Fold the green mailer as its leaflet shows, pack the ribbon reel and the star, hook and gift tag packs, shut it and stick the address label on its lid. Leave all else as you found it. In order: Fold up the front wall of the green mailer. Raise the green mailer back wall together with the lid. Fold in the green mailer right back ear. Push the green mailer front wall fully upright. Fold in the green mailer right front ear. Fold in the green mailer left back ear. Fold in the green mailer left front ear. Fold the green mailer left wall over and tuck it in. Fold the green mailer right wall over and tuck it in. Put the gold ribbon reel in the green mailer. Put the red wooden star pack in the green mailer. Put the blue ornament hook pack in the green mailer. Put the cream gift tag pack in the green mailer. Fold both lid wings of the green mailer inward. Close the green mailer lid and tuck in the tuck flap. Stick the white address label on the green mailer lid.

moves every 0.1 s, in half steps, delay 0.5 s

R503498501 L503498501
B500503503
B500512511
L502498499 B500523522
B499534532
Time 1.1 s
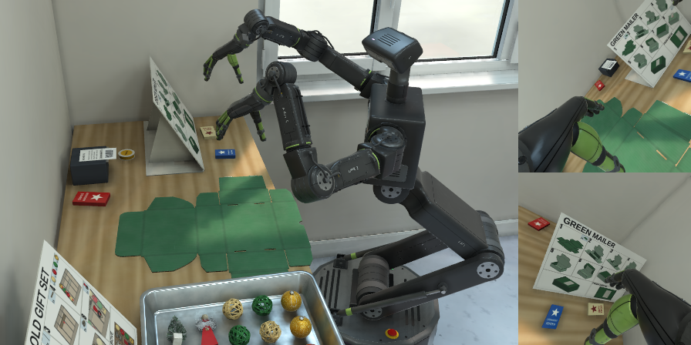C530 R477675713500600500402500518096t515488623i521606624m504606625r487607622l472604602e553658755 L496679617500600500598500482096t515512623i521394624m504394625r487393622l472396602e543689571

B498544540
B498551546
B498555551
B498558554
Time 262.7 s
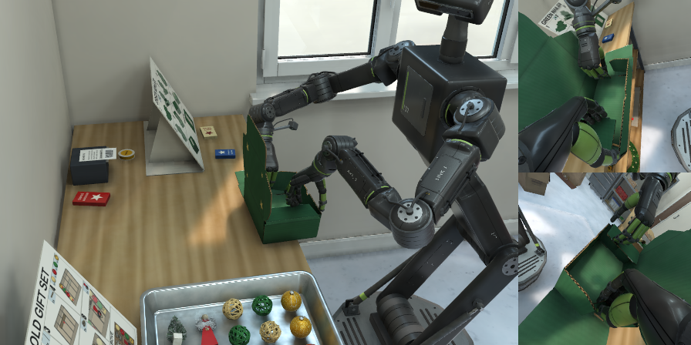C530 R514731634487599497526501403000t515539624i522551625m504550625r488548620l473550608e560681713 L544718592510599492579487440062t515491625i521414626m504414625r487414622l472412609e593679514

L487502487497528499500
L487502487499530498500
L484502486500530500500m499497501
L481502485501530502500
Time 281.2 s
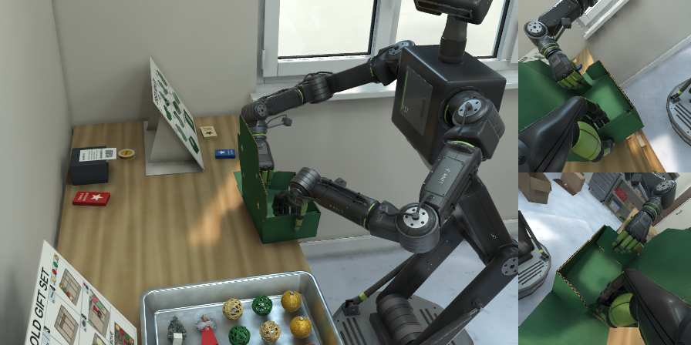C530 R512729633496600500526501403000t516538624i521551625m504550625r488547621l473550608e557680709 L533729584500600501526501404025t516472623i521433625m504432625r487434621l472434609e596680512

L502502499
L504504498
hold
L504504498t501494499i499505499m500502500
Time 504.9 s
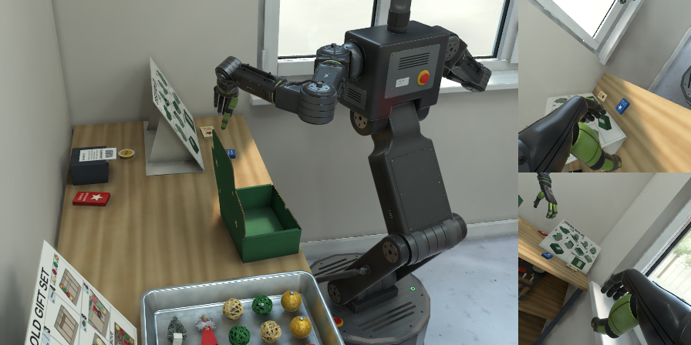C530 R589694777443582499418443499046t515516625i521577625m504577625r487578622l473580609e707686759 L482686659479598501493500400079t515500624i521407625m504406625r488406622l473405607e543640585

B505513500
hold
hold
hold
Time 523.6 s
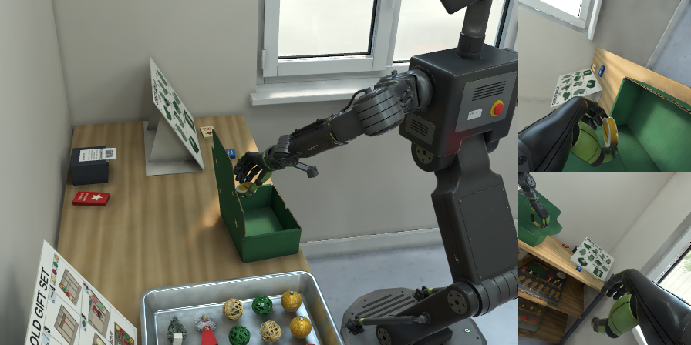C530 R627694722443582500418443499046t515516625i521577625m504577625r487578622l473580609e744686705 L500712598445584496511502401047t515485624i520420625m504425625r488429622l473427609e570622537

L500540500
L500520500500500500500
hold
hold
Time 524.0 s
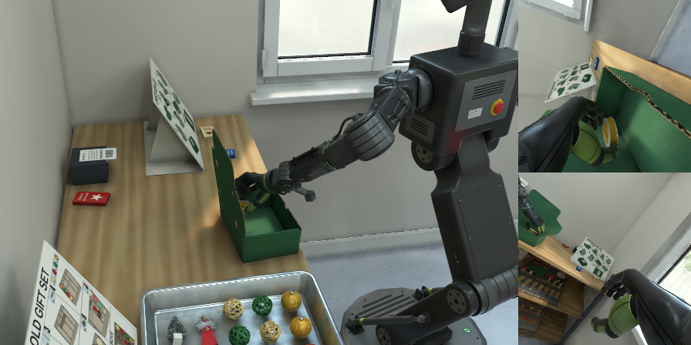C530 R626694722443582500418443499046t515516625i521577625m504577625r487578622l473580609e744686705 L497727597439579495515505401047t515485624i520420625m504425625r488429622l473427609e567636536

L501498502
hold
L501502502
L501504502
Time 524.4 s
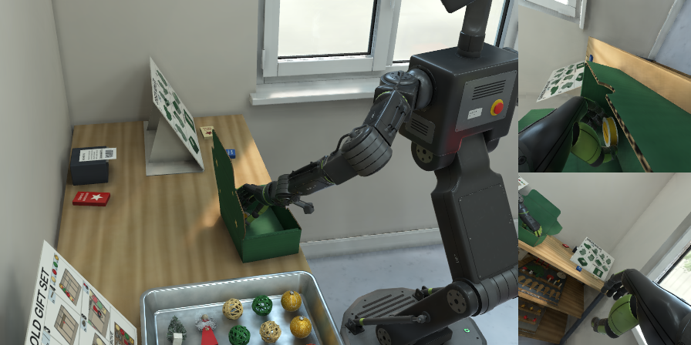C530 R626694722443582500418443499046t515516625i521577625m504577625r487578622l473580609e744686704 L497734597439579494516505401047t515485624i520420625m504425625r488429622l473427609e567646536

L503506501
L503508501t500481497
L503508501
L501508502
L500498500
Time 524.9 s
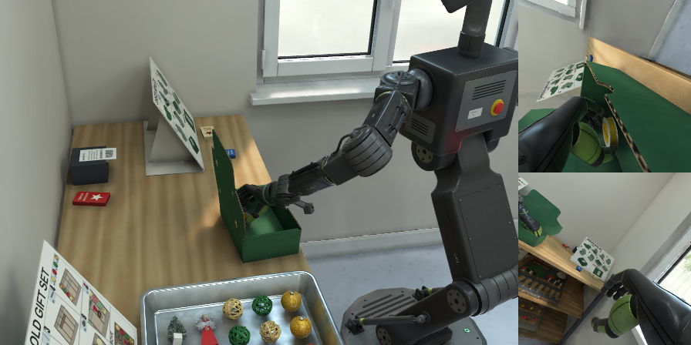C530 R627694722443582500418443499046t515516625i521577625m504577625r487578622l473580609e744686704 L497735597439579494515505401047t515485624i520420625m504425625r488429622l473427609e567646535

hold
hold
L499498503t503480497i499515498m502505499
hold
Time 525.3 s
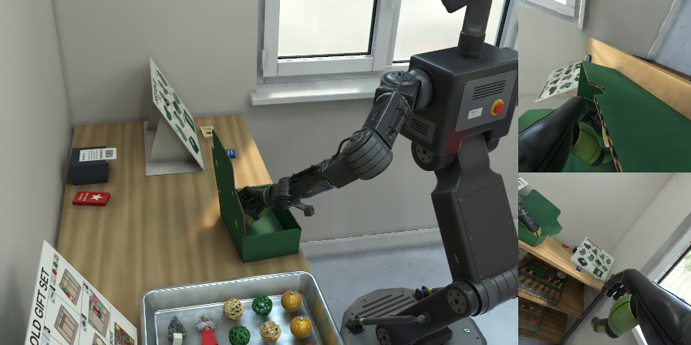C530 R627694722443582500418443499046t515516625i521577625m504577625r487578622l473580609e744686705 L497736597439579495516505401047t514485624i520421625m504425625r488429622l473427609e567648535

hold
Lt501487498i499510499m501503499
Lt500497500i500502500m500501500
Lt500502500i500499500m500498500r500498500l500498500
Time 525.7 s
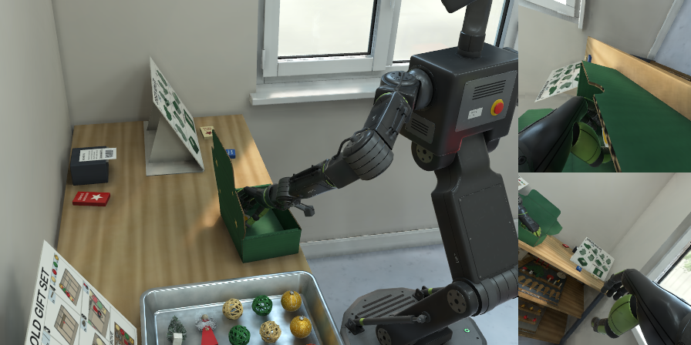C530 R627694722443582500418443499046t515516625i521577625m504577625r487578622l473580609e744686704 L497736597439579494515505401047t513485624i520421625m504425625r488429622l473427609e568648535

Lt500504500i500497500m500496500r500496500l500496500
Lt500507500i499494500m500491500r500491500l500491500
Lt501507500i500492500m500489500r500487500l500487500
Lt501504500i500497500m500493500r500489500
Lt501501500m500498500
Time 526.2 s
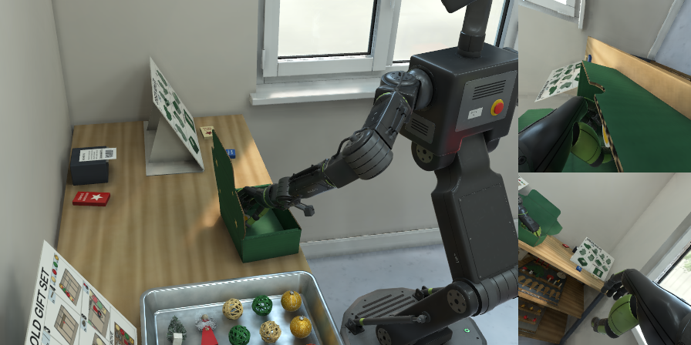C530 R627694722443582500418443499046t515516625i521577625m504577625r487578622l473580609e744686704 L497736597439579494516505401048t514485624i521420626m504425625r488429622l473427609e567648535

L501492502t500499500i500502500
L503476501t500499500
L503454501
L505432497498502496500
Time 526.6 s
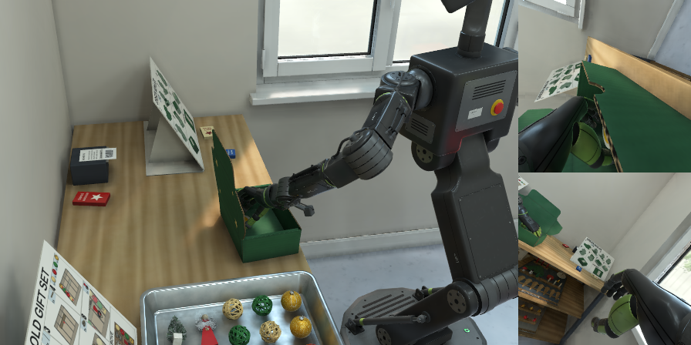C530 R627694722443582500418443499046t515516625i521577625m504577625r487578622l473580609e744686704 L497736597439579494515505401062t514492625i520414626m504417625r488420622l472417609e567648535

L509414496498506492500
L512406496497508490500
L513404495496510488500
L515408495497510486500e543450496
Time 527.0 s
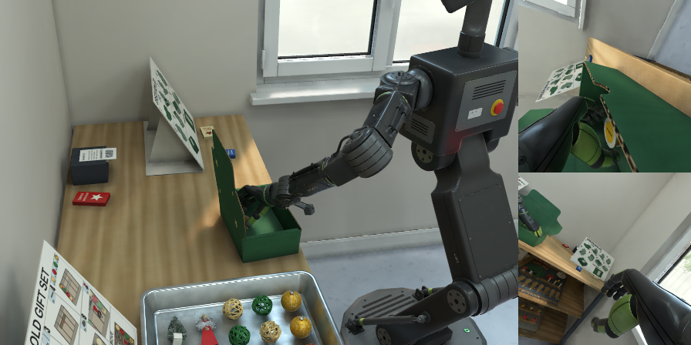C530 R626694722443582500418443499046t515516625i521577625m504577625r487578622l473580609e744686704 L497734597439579494515505401063t515492625i521414626m504414625r488414622l472412609e567645535

L515408490499510485500
L516410487500510482500e541470497
L515414486500510482500
L510432488499508485500
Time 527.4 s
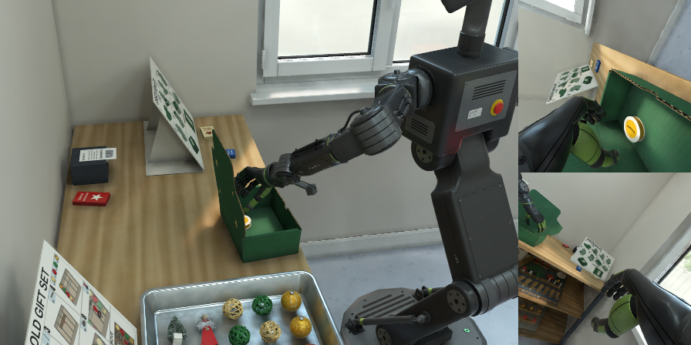C530 R626694722443582500418443499046t515516625i521577625m504577625r487578622l473580609e744686705 L499720596442581495513504401063t515492625i521414626m504415625r488414622l473412609e571630535

L504456491500506491500
L501478497
L500492500499500498500
hold
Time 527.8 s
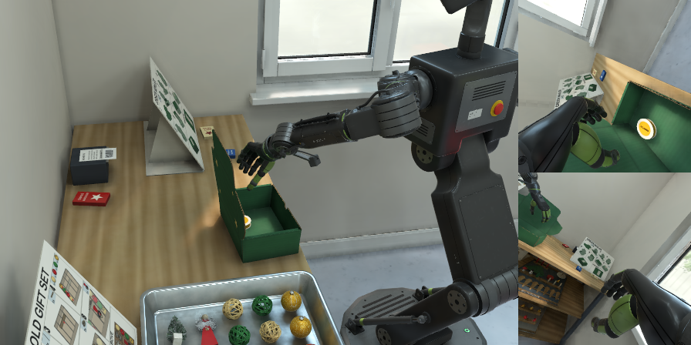C530 R627694722443582500418443499046t515516625i521577625m504577625r487578622l473580609e744686705 L502700594450587498505501400063t515492625i521414626m504415625r488414622l473412609e580621534

L499500503500500500500
hold
hold
B501500500
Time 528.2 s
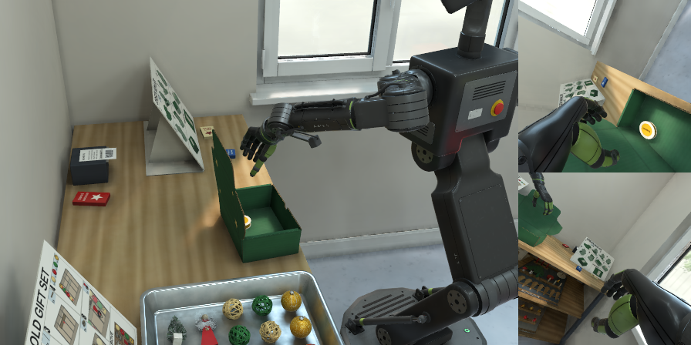C530 R627694722443582500418443499046t515516625i521577625m504577625r487578622l473580609e744686705 L505687591459591501500500400063t515492625i521414626m504415625r488414622l473412609e584619534

B508499500
B520497500
B533495500
B544494500
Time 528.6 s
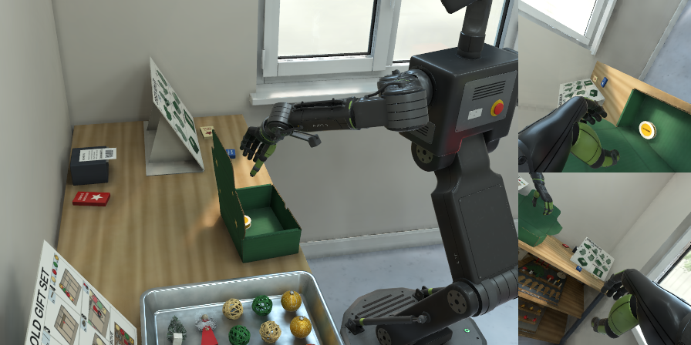C530 R627694722443582500418443499046t515516625i521577625m504577625r487578622l473580609e744686705 L505687591459591500500500400063t515492625i521414626m504415625r488414622l473412609e583618534

B553493499
B558492499
B560491500
B560491500
